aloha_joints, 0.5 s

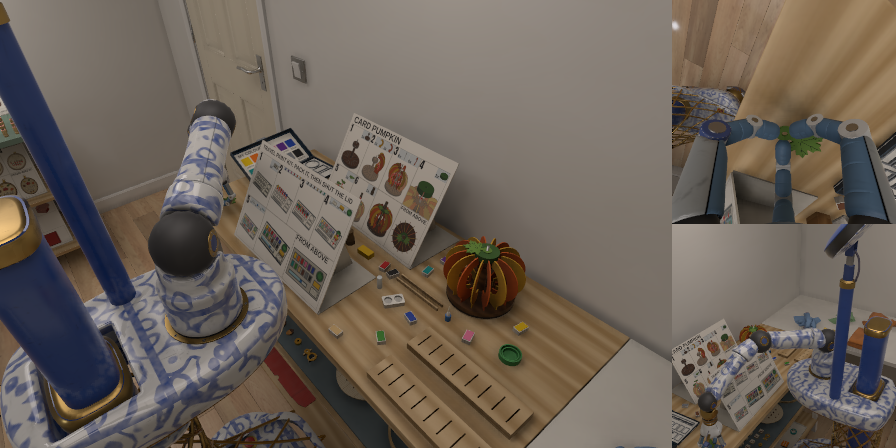R joints -51 72 33 58 -38 59 84, 309 557 32, 0 0 -100, 100 0 0, 14, tips 0 -14 132, 14 8 132, -14 7 133. Torso joints 591. Base. Camera -58 -645 821, 45 66 -60, 80 -60 -6
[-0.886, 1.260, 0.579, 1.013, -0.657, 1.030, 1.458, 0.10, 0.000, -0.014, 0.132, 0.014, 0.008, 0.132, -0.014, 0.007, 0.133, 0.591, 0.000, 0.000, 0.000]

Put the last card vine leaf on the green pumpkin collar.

[-0.866, 1.135, 0.601, 1.036, -0.607, 1.127, 1.434, 0.00, 0.000, -0.012, 0.130, 0.008, 0.006, 0.129, -0.008, 0.006, 0.129, 0.591, 0.000, 0.000, 0.000]
